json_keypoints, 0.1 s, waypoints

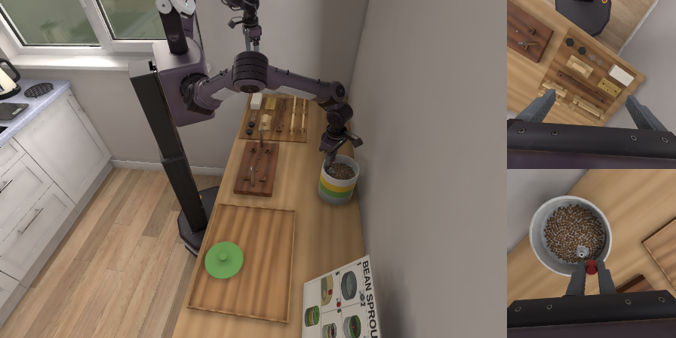R 480 -486 199, -1 1 -100, -90 -44 0, 17. L 384 108 394, 0 0 -100, 0 100 0, 110. Base. Camera 10 -1100 956, 18 66 -73, 94 -33 -7
{"right": {"points": [481.2, -487.2, 318.7, 497.1, -478.2, 198.7, 463.6, -494.7, 198.8]}, "left": {"points": [383.9, 107.8, 513.7, 383.7, 173.0, 393.8, 383.7, 43.0, 393.6]}, "base": [0.0, 0.0, 0.000]}

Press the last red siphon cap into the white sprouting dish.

{"right": {"points": [496.3, -475.9, 306.2, 504.7, -470.8, 186.2, 487.0, -480.1, 186.2]}, "left": {"points": [383.3, 108.0, 513.8, 383.3, 173.1, 393.9, 383.2, 43.1, 393.7]}, "base": [-0.2, -0.1, 0.000]}
